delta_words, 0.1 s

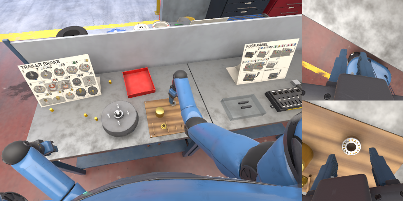R 159 814 534, 0 100 0, 77 0 64, 60. L -478 712 168, -14 96 25, 87 0 49, 22. Base. Camera 879, 0 84 54, 100 0 0

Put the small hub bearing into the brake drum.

R left 1 down 6 L right 0 B500500500
